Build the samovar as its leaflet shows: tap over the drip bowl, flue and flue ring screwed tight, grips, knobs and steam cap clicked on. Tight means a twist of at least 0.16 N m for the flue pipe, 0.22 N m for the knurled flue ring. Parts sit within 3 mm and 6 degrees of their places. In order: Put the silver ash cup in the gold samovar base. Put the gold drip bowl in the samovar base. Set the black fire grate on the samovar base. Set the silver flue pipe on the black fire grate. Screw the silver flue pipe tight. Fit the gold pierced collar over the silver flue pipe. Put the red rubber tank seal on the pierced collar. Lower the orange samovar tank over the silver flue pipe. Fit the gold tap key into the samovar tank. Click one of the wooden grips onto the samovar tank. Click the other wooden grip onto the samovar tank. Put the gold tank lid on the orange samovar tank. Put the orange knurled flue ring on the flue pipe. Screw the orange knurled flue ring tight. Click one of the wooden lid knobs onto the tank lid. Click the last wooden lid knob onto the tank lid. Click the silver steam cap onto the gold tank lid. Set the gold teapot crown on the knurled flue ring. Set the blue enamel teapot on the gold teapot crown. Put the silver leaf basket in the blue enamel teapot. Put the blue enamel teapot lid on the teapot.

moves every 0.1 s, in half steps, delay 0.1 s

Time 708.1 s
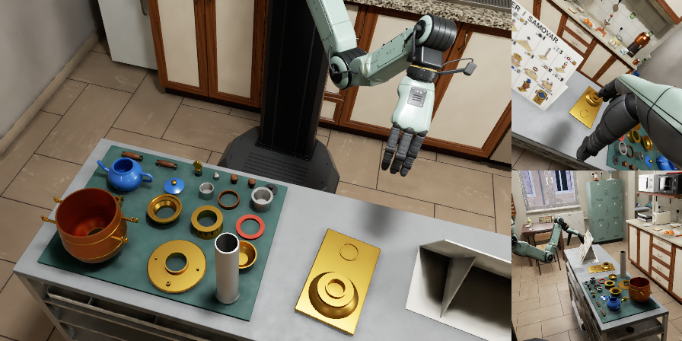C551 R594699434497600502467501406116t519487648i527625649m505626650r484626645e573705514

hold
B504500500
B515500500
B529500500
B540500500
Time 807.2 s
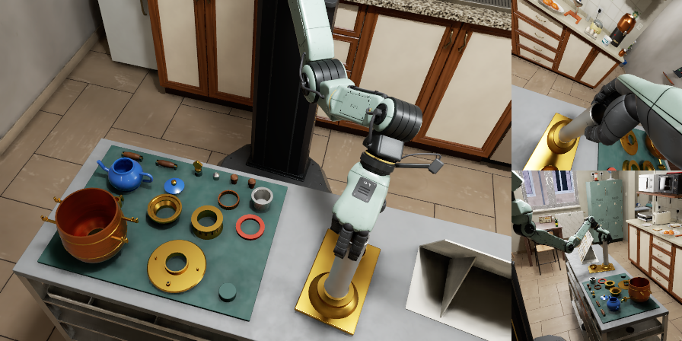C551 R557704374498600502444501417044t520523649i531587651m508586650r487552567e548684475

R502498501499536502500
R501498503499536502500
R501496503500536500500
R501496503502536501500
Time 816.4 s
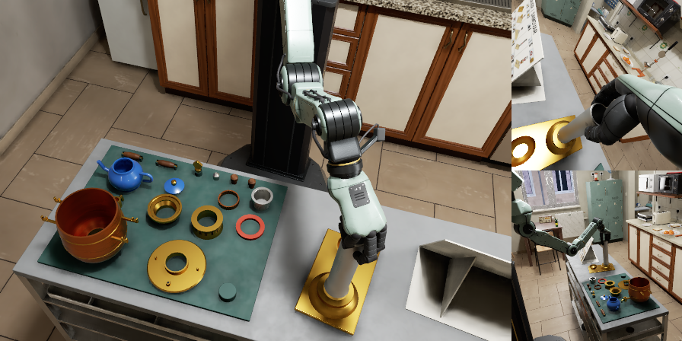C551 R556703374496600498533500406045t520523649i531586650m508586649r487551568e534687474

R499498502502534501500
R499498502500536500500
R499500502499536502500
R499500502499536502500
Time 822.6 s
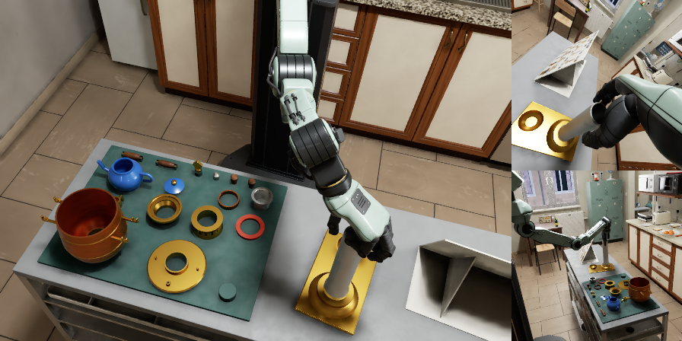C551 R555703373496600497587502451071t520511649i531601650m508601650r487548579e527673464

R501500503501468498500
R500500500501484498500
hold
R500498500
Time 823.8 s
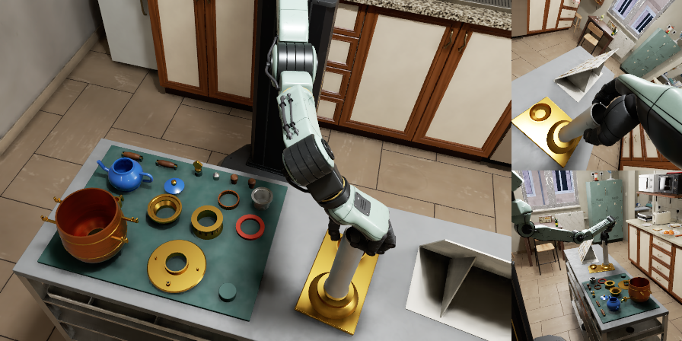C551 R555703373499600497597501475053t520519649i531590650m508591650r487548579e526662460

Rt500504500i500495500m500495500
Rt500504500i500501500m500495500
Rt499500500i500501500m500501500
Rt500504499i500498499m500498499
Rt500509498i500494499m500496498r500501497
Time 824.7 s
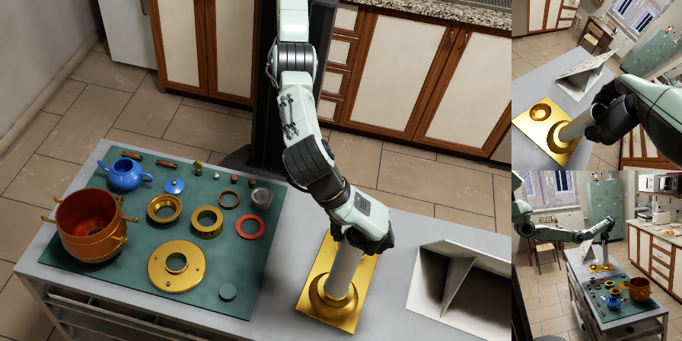C551 R555703373499600497597501475045t520524649i531587650m508587649r487548575e526662460

Rr500500497
Rm500493499r500501497
R500500500500502500500r500501497
R500500500500508500500
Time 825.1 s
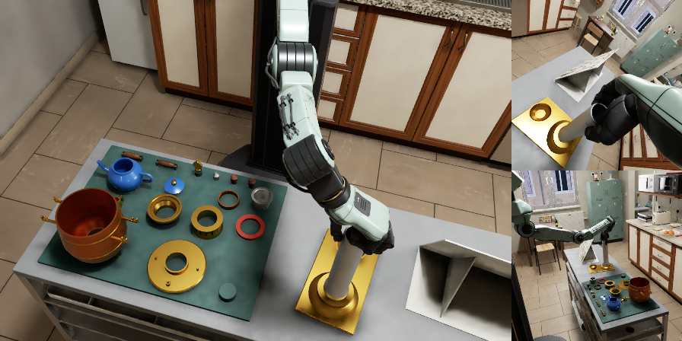C551 R556703373499600497597500475045t520524648i531587650m508587650r487549571e526662460

R500500500500518500500r500501497
R498500499500528500500
R498500499499534502500
R498500499499536502500r500502499
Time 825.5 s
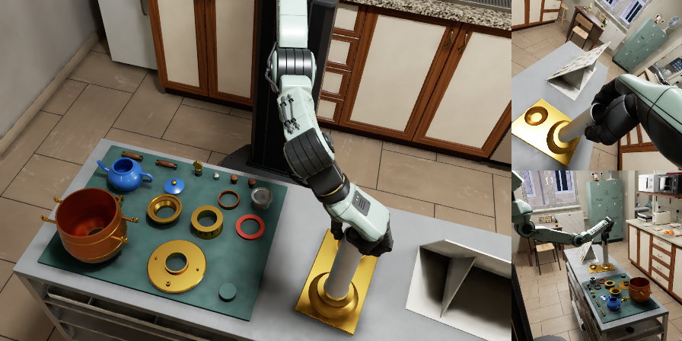C551 R556703373498600497590501456045t520524649i531587650m508587650r487550568e526671463

R498500499500536500500
R498500499500536500500
R500500500502536501500
R500500500502536501500
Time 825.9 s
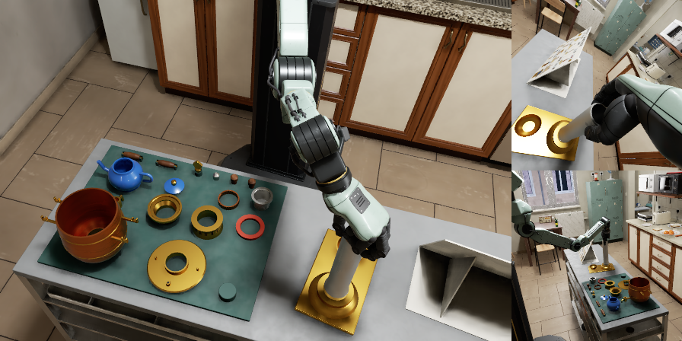C551 R556703373497600498574501433045t520524649i531587650m508587650r487552567e528679468

R498498499500534500500
R500498500499534502500
R500498500499536502500
R499498502500536500500
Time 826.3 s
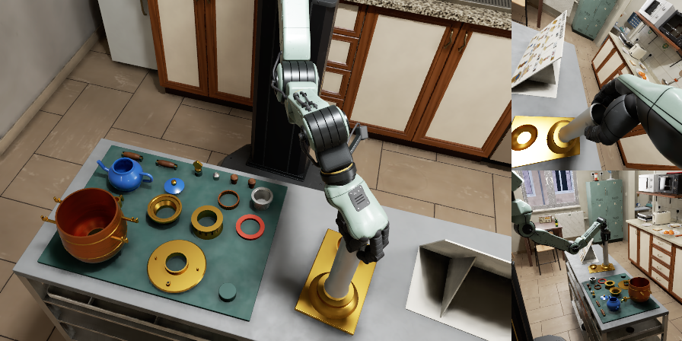C551 R556703374497600499556501417045t520523649i531587650m508587650r487552567e530683471

R499498502500536500500
R499498502500536500500
R499498502499534502500
R500500500501534503500
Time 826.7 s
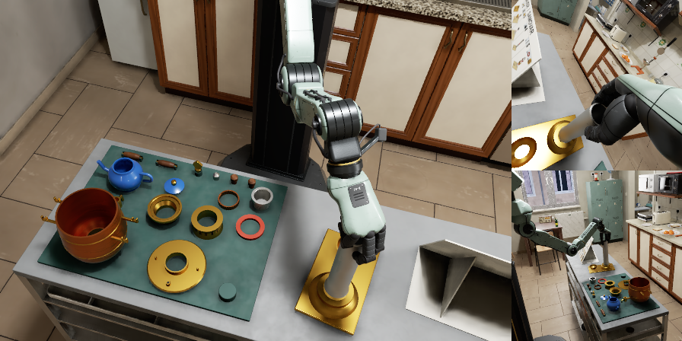C551 R556703374497600499528500404045t520524649i531587650m508587650r487552567e535688475

R500500500502536501500
R500500500500536500500
R500500500499536502500
R499500502499536502500
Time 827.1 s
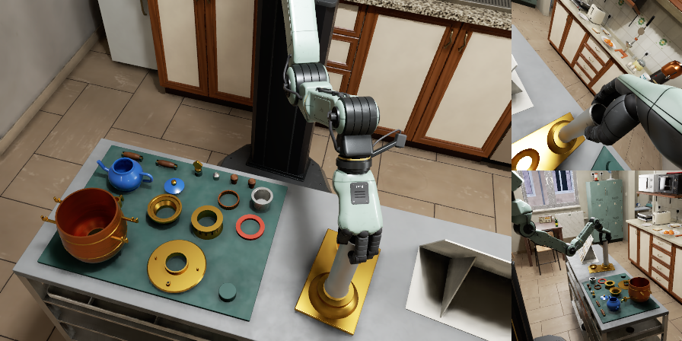C551 R556703374497600501504501400045t520523649i531587650m508587650r487552567e538689476

R500500500500536500500
R500500500502534501500
R500500500502534501500
R500500500500536500500
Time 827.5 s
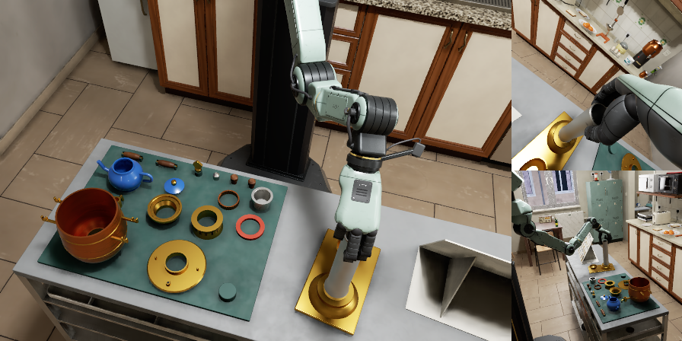C551 R557703374497600502476501403045t520523649i531587650m508587650r487552567e542688476

R499500502499536502500
R499500502501536503500
R500500500502536501500
R499500502500534500500
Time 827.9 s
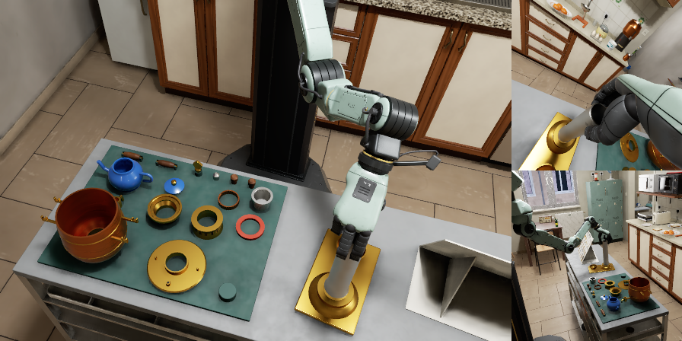C551 R557703374498600503447501415045t520523649i531587650m508586650r487552567e548684475

R499498502500534500500
R500500500502536501500
R500500500502536501500
R499500502500536500500
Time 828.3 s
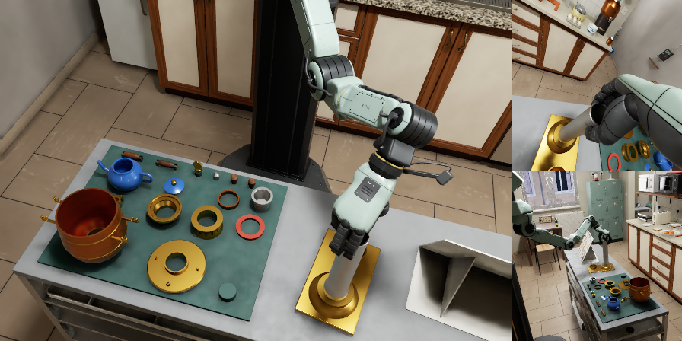C551 R558703374498600503428501430045t520523649i531587650m508586650r487552567e551681473

R499500502500536500500
R501500503500534500500
R501498503500534500500
R501498503502536501500
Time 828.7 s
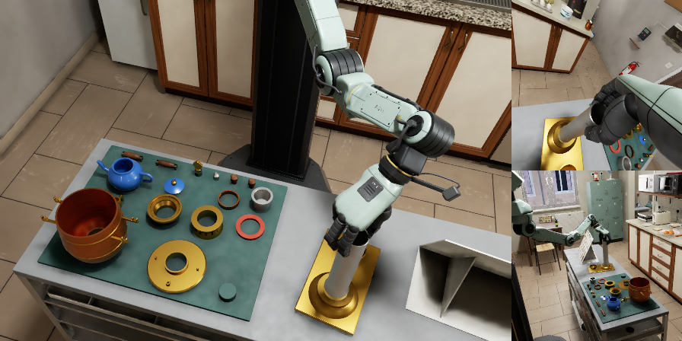C551 R558704374499600503412501452044t520523649i531587650m508586650r487552567e554674470

R502498501502534501500
R501498503500522500500
R499498502500512500500
hold
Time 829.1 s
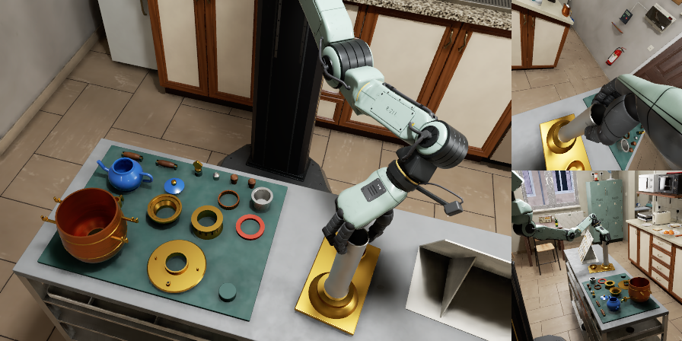C551 R558703374500600503404501472045t520523649i531587650m508587650r487552567e557664466

hold
Rt499511498i499494499m500494498
Rt500505499i500497499m500497499
Rt500499500i500501500m500501500
hold
Ri500501500m500501500
Rt500499500i500501500m500501500
Rt500498500i500502500m500502500
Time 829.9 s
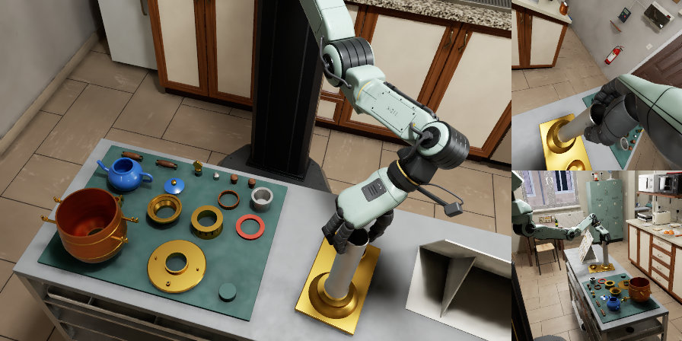C551 R558703374500600504404501473049t520521649i531589650m508589650r487552567e557663465

Rt500494500i500505500m500506500r500499502
Rt500492500i500508500m500509500r500498506
Rt499491500i500509500m500510500r500499506
Rt499495500r500499507
Rr500499506
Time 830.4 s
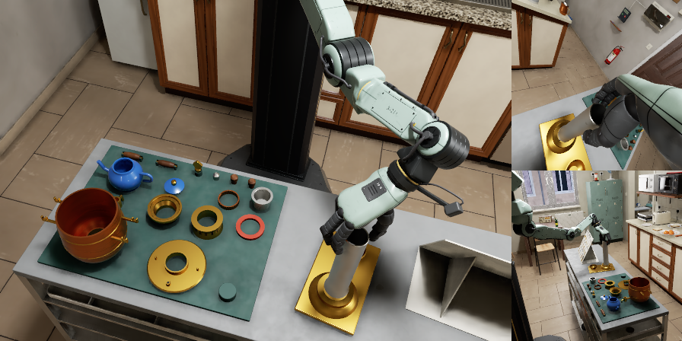C551 R558703374500600504404501473067t520513649i531598650m508599650r487550573e557663465

Rr500498505
Ri499501500
hold
R500500500500490500500r500500501
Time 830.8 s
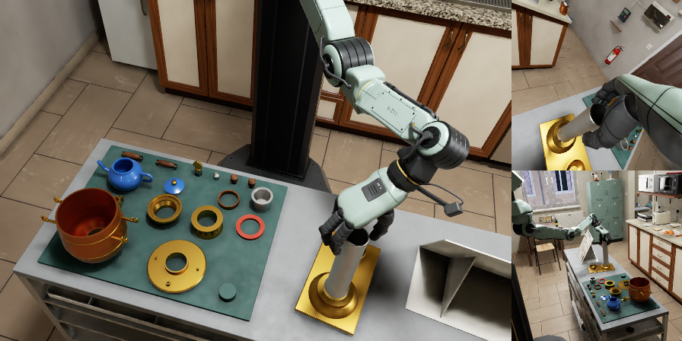C551 R558703374500600504404501473070t519512649i531600650m508600650r487548579e557663465

R501500498500476500500
R500500500500462500500
R499500502500450500500
R499500502498442499500
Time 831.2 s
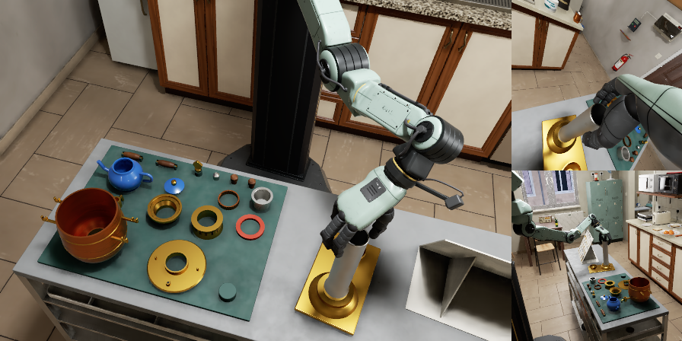C551 R558703374499600504410501457070t519512649i530600650m508601650r487548580e556670468

R497500501498438499500
R499502502500434500500
R500502500500434500500
R498500499501434498500
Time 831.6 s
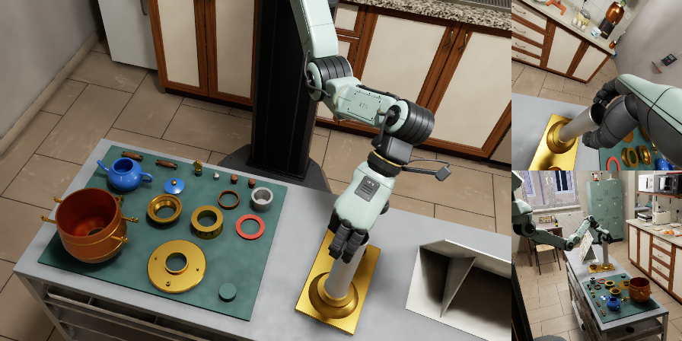C551 R557703374497600502445500416070t519512649i530601650m508601650r487548580e548685475

R497500501501432498500
R499500502499432497500
R500502500499434497500
R501500498501434498500
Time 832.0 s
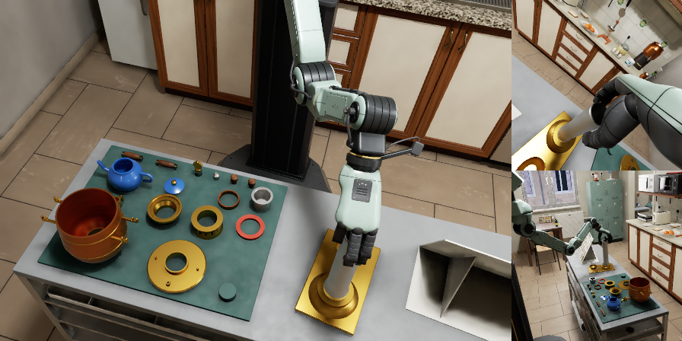C551 R556703375496600500495500400070t519512649i530601650m508601650r487548580e539689477

R501500498501432498500
R498500499501432498500
R497500501501434498500
R498498499501434498500
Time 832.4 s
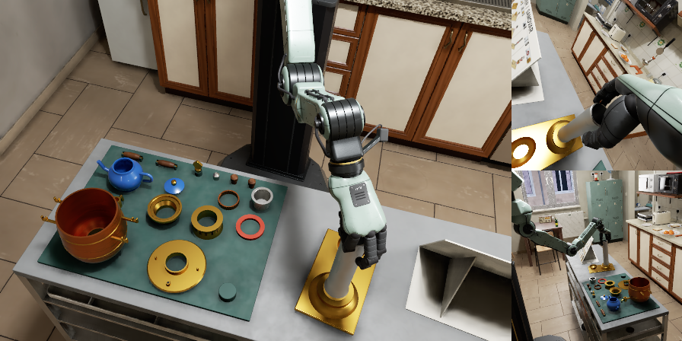C551 R556703374496600498545500411070t519512649i530601650m508601650r487548580e532686473

R498498499501432498500
R500500500501432498500
R500500500503436499500
R500498500503442499500
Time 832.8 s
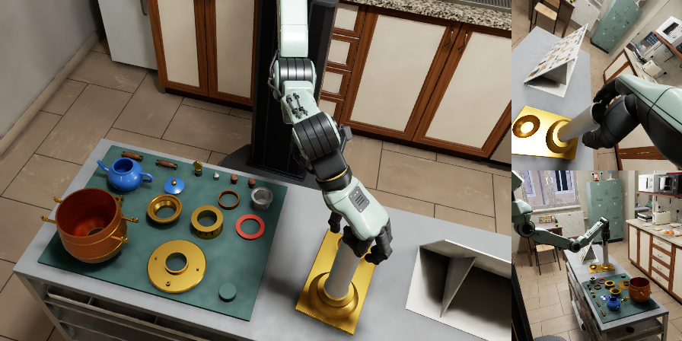C551 R555703373497600496580500440070t519512649i530601650m508601650r487548580e528678467

R500498500501452498500
R500500500501466498500
R500500500500482500500
hold
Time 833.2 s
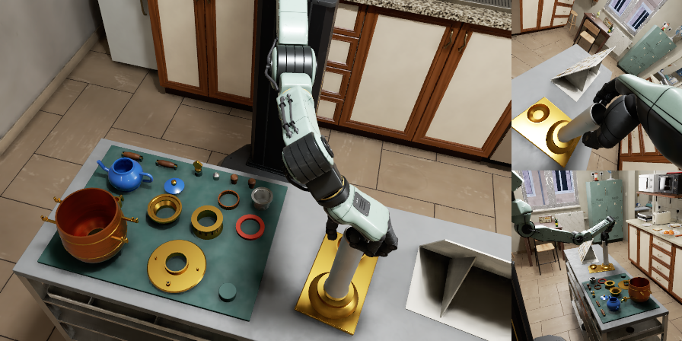C551 R555704373499600496597500475070t519512649i530601650m508601650r487548580e526662460

hold
Rt500503500i500498500m500498500
Rt500505500i500495500m500495500
Rt500505500m500495500
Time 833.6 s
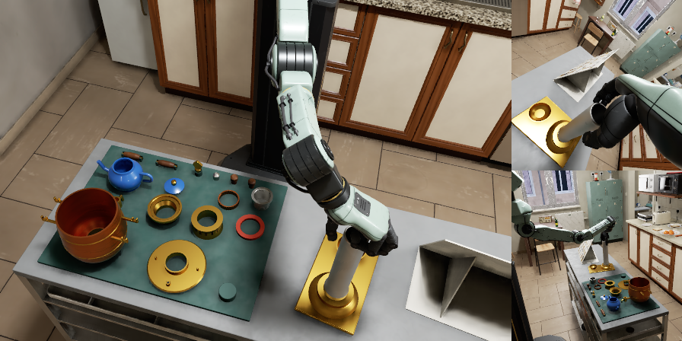C551 R555703373499600496597500476068t519513649i530600650m508600650r487548580e526662460

Rt500505500i500495500m500495500
Rt500504500i500495500m500494500
Rt500504500i500495500m500494500
Rt500504500i500495500m500494500
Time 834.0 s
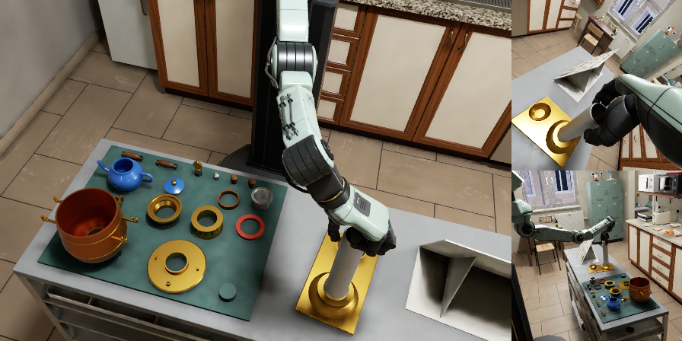C551 R555703373499600496597500475054t519519649i530592650m508591650r487548580e526662460

Rt500504500i500496500m500494500
Rt500504500i500496500m500494500
Rt500504500i500496500m500499499
Rt500502500i500499500m500498499
Rt500507499i500498500m500496499r500500498
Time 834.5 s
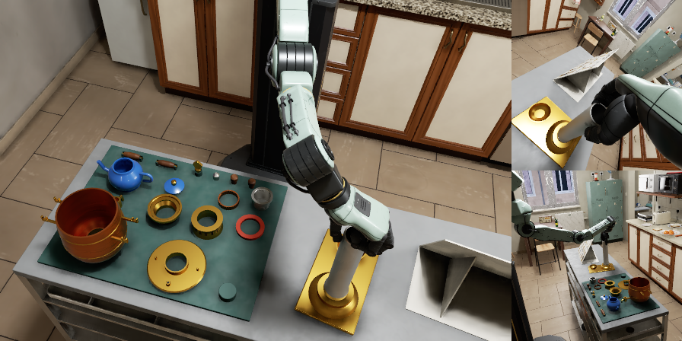C551 R556703373499600496597500475047t519522649i530588650m508587650r487548580e526662460

Rt501512498i500496499m500493498r500500496
Rt501512498i500495499
Rt501513498i499493499m500491498r500500496
R499498502500502500500r500500497
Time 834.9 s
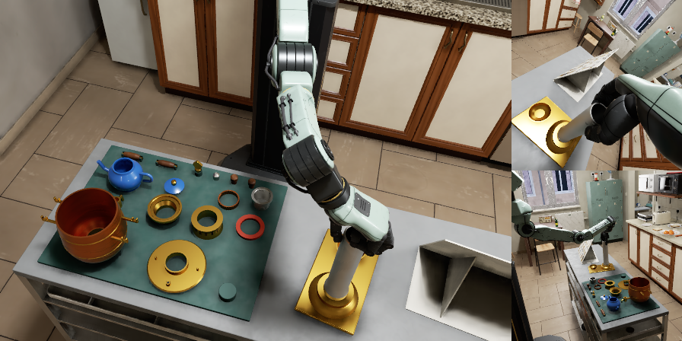C551 R555704373499600496597500475045t520524649i531588650m508586650r487549576e526662460

R499498502500508500500r500500497
R499498502500518500500r500501497
R499498502500526500500
R499498502500532500500i500494499r500501497
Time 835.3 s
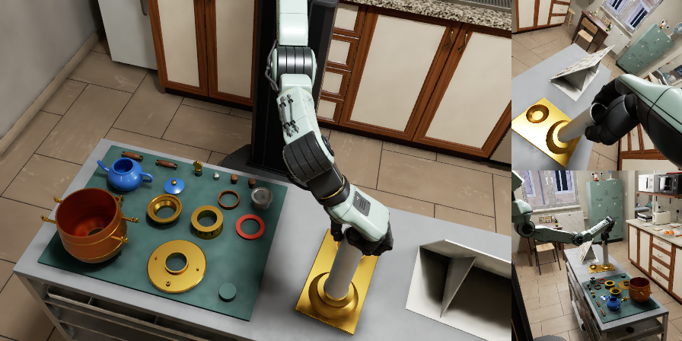C551 R555703373498600496593500463044t519524649i530587650m508586650r487549572e526668462

R499498502500536500500
R499500502500536500500t502513498r500501497
R499500502500536500500
R499498502500536500500
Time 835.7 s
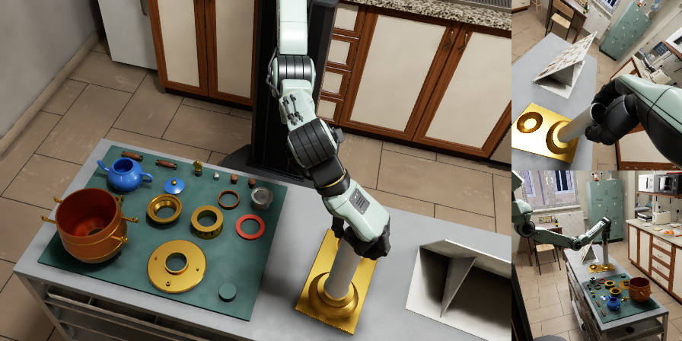C551 R555703373498600497579500439044t519524649i531587650m508586650r487550568e527678467

R499498502500536500500r500501499
R499498502500536500500
R499498502500536500500
R499498502500536500500
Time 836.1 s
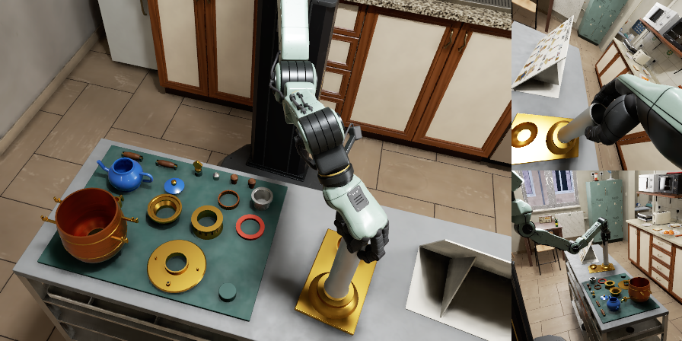C551 R556703374498600498559500419044t519524649i531587650m508586650r487551567e530684471

R502498501499534502500
R502498501499534502500
R502498501500536500500
R502498501500536500500
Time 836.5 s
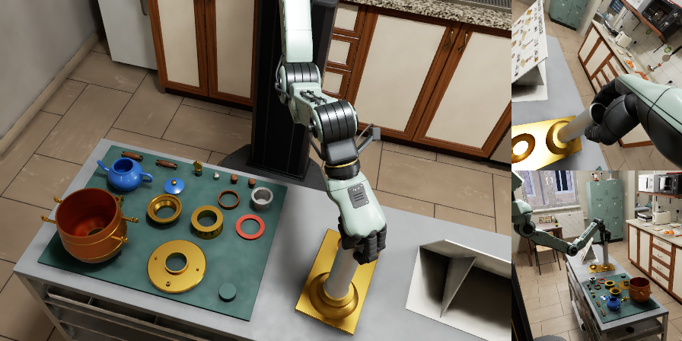C551 R556703374497600498539500408044t519524649i531587650m508586650r487551567e533687474

R502498501500536500500
R500498500500536500500
R500498500501536503500
R502498501501536503500
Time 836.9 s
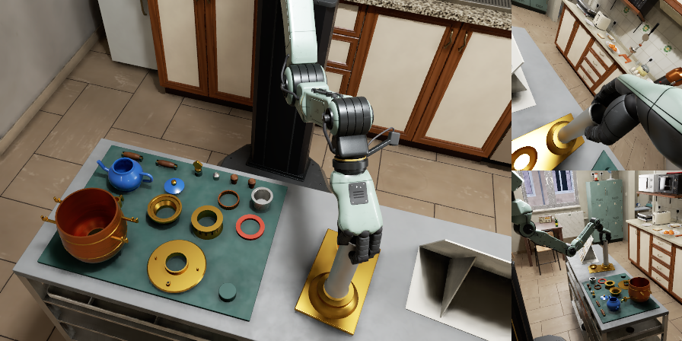C551 R556703374497600500508500400044t520524649i531587650m508586650r487551567e538689476

R502498501499534502500
R501498503500534500500
R499498502500536500500
R502498501499536502500
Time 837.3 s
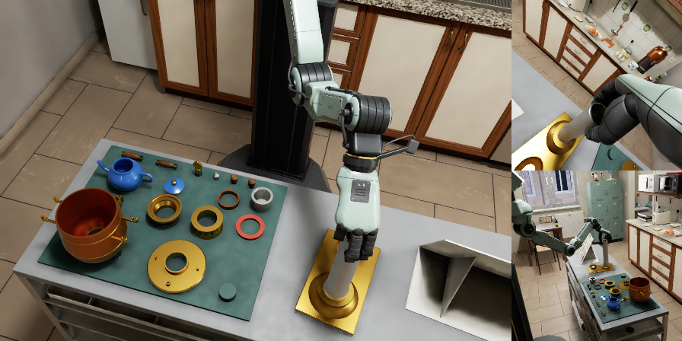C551 R556704374497600500484500401044t520524649i531587650m508586650r487551567e541689477

R502498501501536503500
R502498501502536501500
R500498500500536500500t503513498
R500498500500534500500
